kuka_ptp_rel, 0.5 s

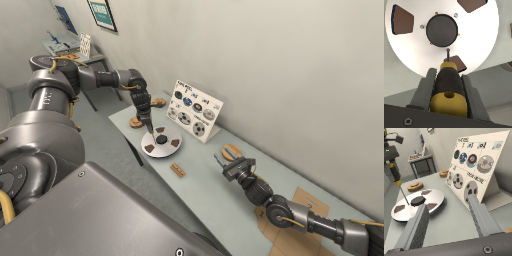R joints 55 21 -109 102 33 -17 -128, 497 97 211, 50 86 -9, 86 -50 0, 55. L joints 102 64 -122 94 -68 4 -106, 468 516 189, 0 0 -100, -71 -70 0, 33. Torso joints 872. Base. Head 30 46. Camera 120 41 748, 60 35 -72, 50 -87 0

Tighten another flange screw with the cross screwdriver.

R: PTP_REL {A1 -0.03, A2 -0.06, A3 0.00, A4 -0.09, A5 -0.01, A6 0.01, A7 0.01}
L: PTP_REL {A1 -3.38, A2 0.76, A3 5.43, A4 0.03, A5 -2.46, A6 -1.49, A7 56.30}
L: GRIP(0.5)
